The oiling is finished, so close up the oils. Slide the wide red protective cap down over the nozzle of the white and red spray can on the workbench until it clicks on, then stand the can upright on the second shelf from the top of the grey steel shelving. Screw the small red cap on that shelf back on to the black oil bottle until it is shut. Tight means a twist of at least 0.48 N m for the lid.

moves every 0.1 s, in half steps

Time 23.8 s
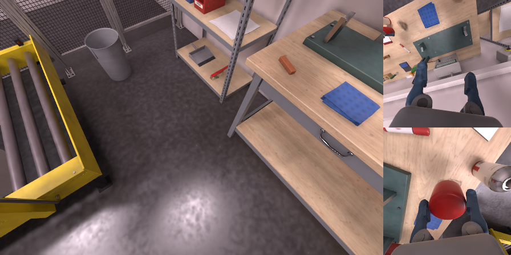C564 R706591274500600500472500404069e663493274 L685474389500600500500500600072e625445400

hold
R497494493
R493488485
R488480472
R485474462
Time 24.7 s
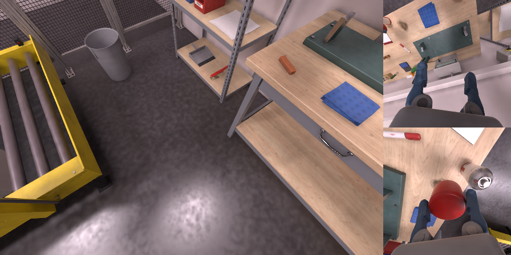C564 R702585263500600500471500404069e658488269 L685474389500600500500500600072e625445400

R479488450
R479492450
R477496449
R480498449
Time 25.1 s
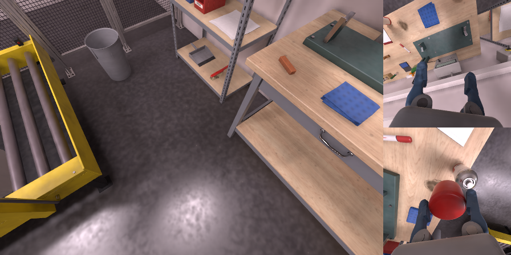C564 R698583255500600500471500404069e654487265 L685474389500600500500500600072e625445400

R480500449
R482502450499502502500
R482504453
R485504455
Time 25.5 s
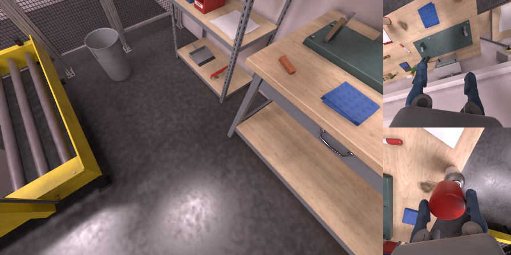C564 R695584247500600500471500404069e652488262 L685474389500600500500500600072e625445400

R487506463
R490504473
R494504484
hold
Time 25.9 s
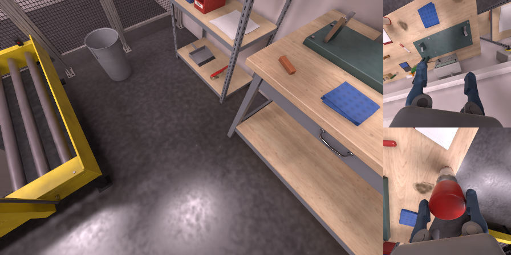C564 R694584242499600500470500404069e651489261 L685474389500600500500500600072e625445400

hold
hold
R502504501
R500510503
R502518504
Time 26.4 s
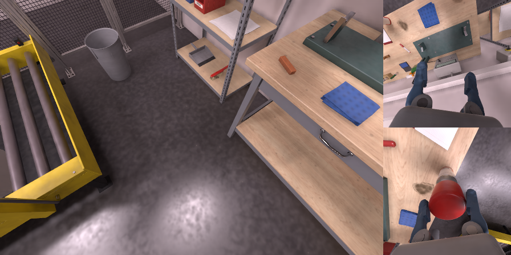C564 R694585242499600500470500404069e651490261 L685474389500600500500500600072e625445400

R500524503
R500530503
R499532502501500498500
R499530502
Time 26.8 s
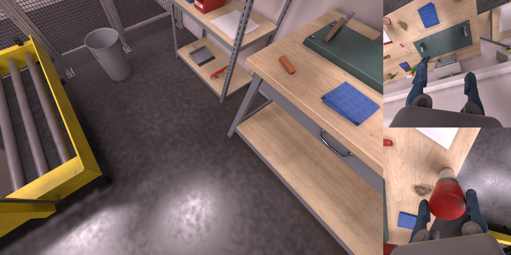C564 R694590243500600500470500405069e653493261 L685474389500600500500500600072e625445400

R500526500
R500522500
R502516501
hold
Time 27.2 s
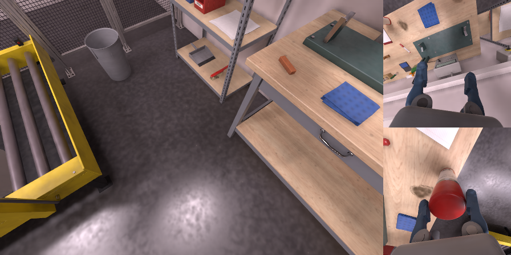C564 R694594243500600500470500404069e654496261 L685474389500600500500500600072e625445400

R500504500
hold
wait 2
R500504500
R500508500
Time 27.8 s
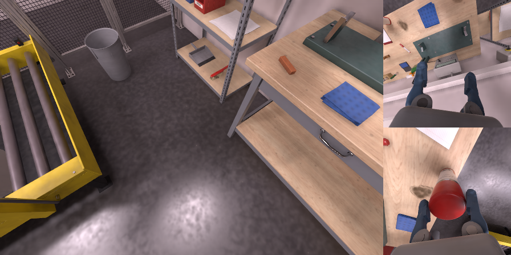C564 R694594243500600500470500405069e654496261 L685474389500600500500500600072e625445400

R502510501
R502512501
R502510501
R500510500
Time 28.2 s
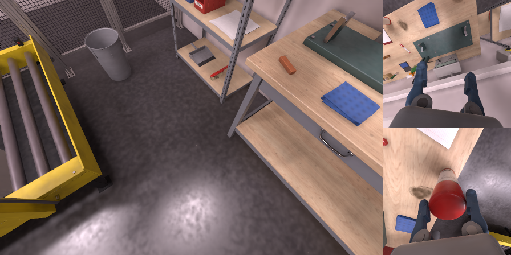C564 R694596243500600500470500405069e654498261 L685474389500600500500500600072e625445400

R500510500
R500512500
R500514500
R499516502
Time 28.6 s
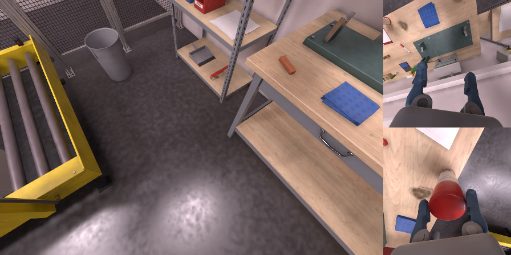C564 R694597243500600500470500404070e654498262 L685474389500600500500500600072e625445400

hold
hold
R497512500
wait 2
R496514502
R492518504
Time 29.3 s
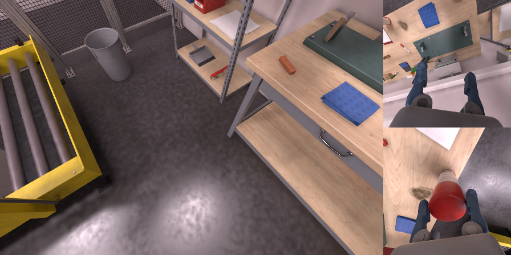C564 R695597243500600500470500404070e654499262 L685474389500600500500500600072e625445400

R492520504
R492522504
R492524504
R491526506
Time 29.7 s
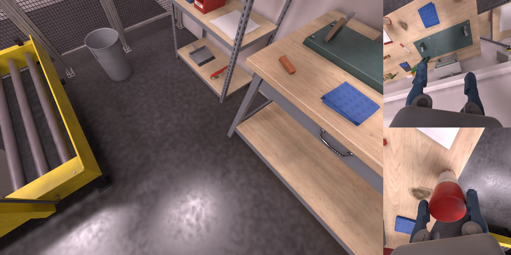C564 R694597243500600500471500404072e654499261 L686474389500600500500500600072e625445400

hold
hold
hold
R492518504
R496512502
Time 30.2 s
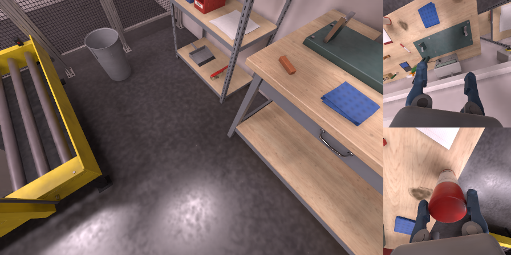C564 R694598243501600500471500404072e654499261 L686474389500600500500500600072e625445400

R497506500
R498500499
R498496499
R498492499
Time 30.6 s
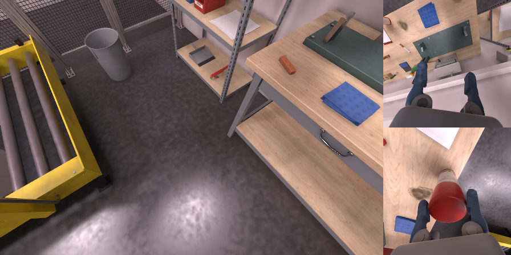C564 R694598243500600500470500404072e654499262 L685474390500600500500500600072e625445400

R500488500
R502486501
R502488501
hold
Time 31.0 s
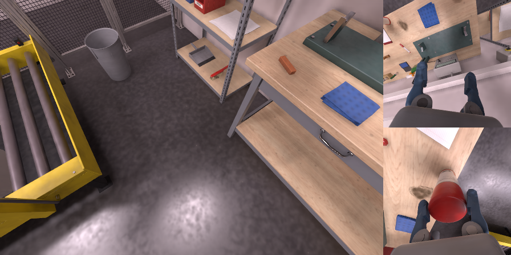C564 R694596243500600500470500405072e654497261 L685474389500600500500500600072e625445400

R500494500
hold
hold
hold
R502490501
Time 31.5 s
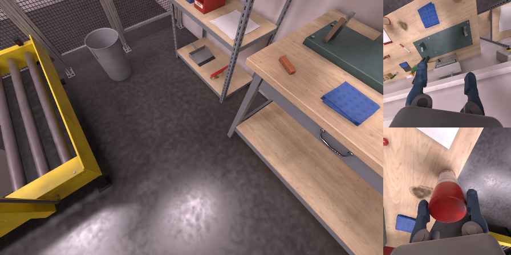C564 R694595243500600500470500405072e654497261 L685474390500600500500500600072e625445400

R503482502500502500500
R505470503
R505458506e490476497
R504452508500502500500
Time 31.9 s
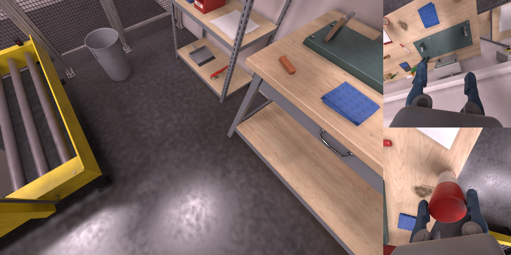C564 R695591244500600500470500405072e653494261 L685474390500600500500500600072e625445400

R505452511500504500500
R503452512
R503454512
R503454512500504500500
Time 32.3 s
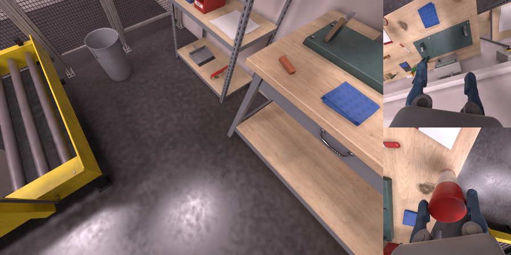C564 R695583245500600500468500405072e651489261 L685474390500600500500500600072e625446399

R503456512
R502456514500504500500
R501456516
R500456517500504500500
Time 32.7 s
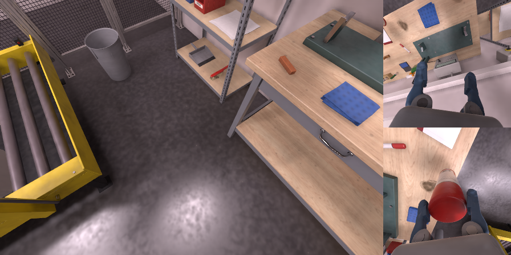C564 R695576248501600500466500406072e649484262 L685474390500600500500500600072e625446399

R500456520
R499458519
R497462518500502503500
R497470515
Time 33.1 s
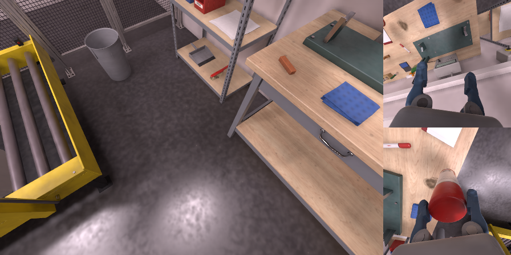C564 R695569251500600500465500406072e647479262 L685474390500600500500500600072e626446399

R499476512500502500500
hold
hold
hold
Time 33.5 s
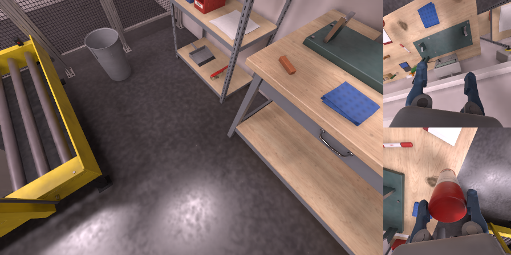C564 R695567252500600500464500407072e646477263 L685474389500600500500500600072e625446399

R502498501
hold
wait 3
Re510486514
Re519472536
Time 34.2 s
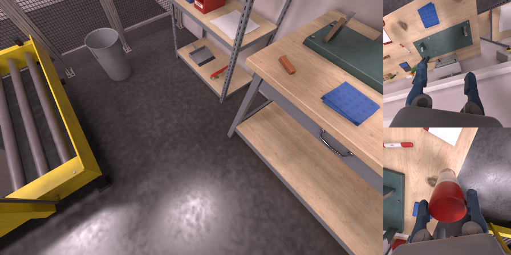C564 R695567253500600500464500407072e646476263 L685474389500600500500500600072e625446399

Re527464551
Re532466562
Re535474564
Re538484567
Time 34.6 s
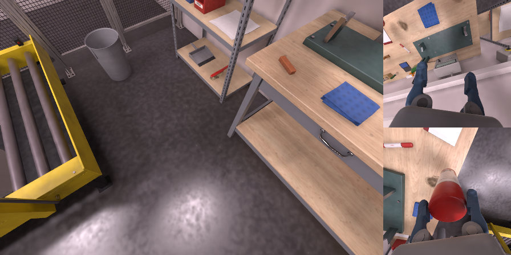C564 R695567253500600500464500407071e651471273 L685474389500600500500500600072e625446399

Re543494568
Re544506566
Re545518564
Re546530560
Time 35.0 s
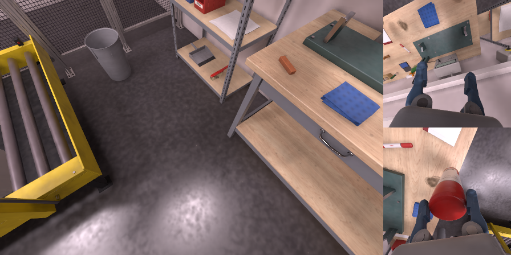C564 R695567252500600499463500407069e658471284 L685474389500600500500500600072e625446399

R500498500502500501500e545540554
R500498500502500501514e544548549
R499502502e542558545
R498496503e532548535
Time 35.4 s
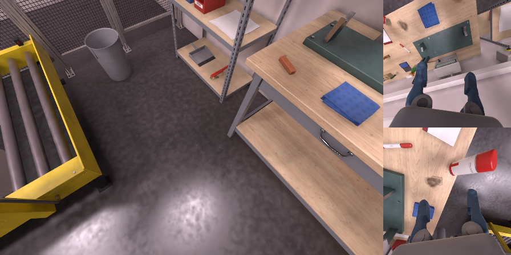C564 R695566252500600499463499407072e665478293 L685474389500600500500500600072e625446399

R492486504502500501497
R486468502502502501500
R477450498500506500500
R470436498500508500500
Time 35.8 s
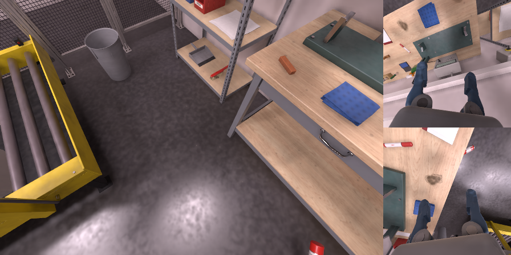C564 R692560252500600499462499408069e667479297 L685474389500600500500500600072e625445399

R467430498500508500500
R464428499502508501500
R461430499502506501500
R458434497502506501500
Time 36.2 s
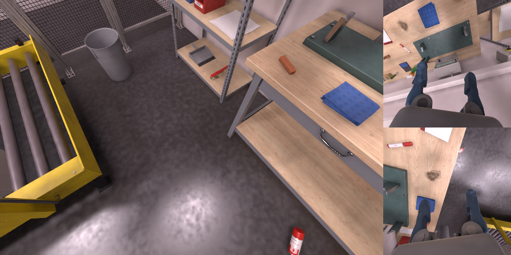C564 R686548252500600500458500409069e663471299 L685474389500600500500500600072e625445399

R455436497502508501500
R454438496502508501500
R454440496500508500500
R454442496500506500500
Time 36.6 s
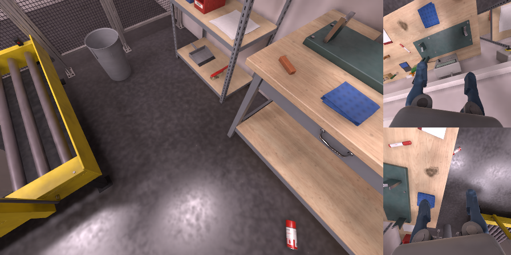C564 R679538251501600500453500411069e658464302 L685474389500600500500500600072e625445399

R452446498500508503500
R454448499500506503500
R451450499502508501500
R448450497502508501500
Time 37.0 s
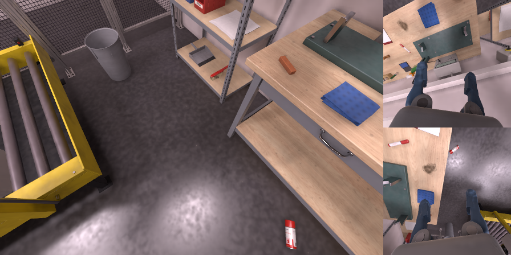C564 R671529251501600500450500414069e653459304 L685474389500600500500500600072e625445399

R446450496
R445450495500506503500
R442452495500506503500
R440454494502508501500
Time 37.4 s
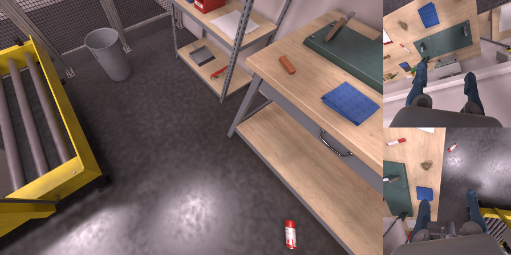C564 R662521250500600500447500416069e648454306 L685474389500600500500500600072e625445399

R439456496500508500500e474484509
R438456497500508500500
R434458499
R431460497500506503500
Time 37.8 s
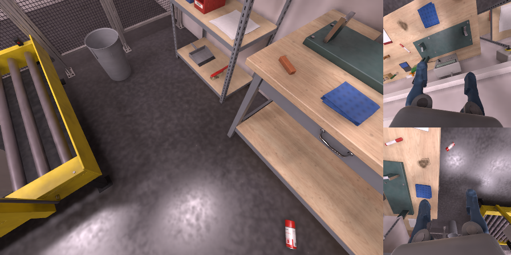C564 R651513250501600500443500418069e643451307 L685474389500600500500500600072e625446399

R429460496500508503500
R427462495500508503500
R426462494502508501500
R424464492502506501500
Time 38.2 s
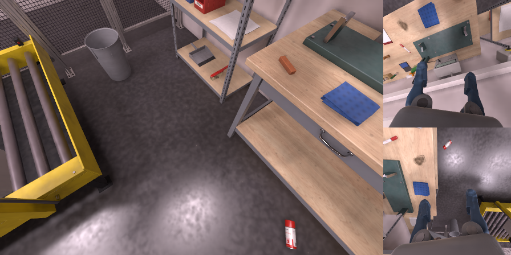C564 R639507249501600500439500420069e638448308 L685474389500600500500500600072e625446399

R423466494502506501500
R426470496500506503500
R431476497500506503500
R441482497500506503500
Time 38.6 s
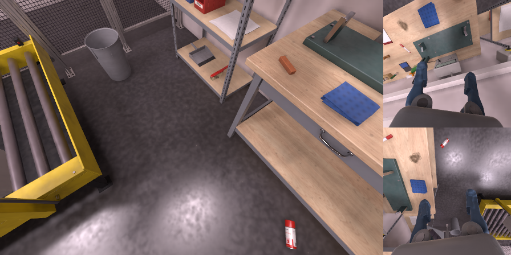C564 R627502248501600500437500423069e634446307 L685474389500600500500500600072e625446399

R454486496
R468490497502504501500
R481494499
hold
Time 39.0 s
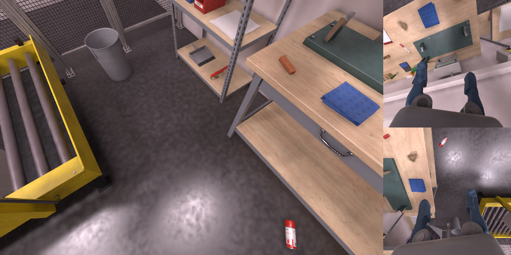C564 R622500247500600500435500424069e632445306 L685474389500600500500500600072e625446399

hold
hold
hold
B498500498
B493500495
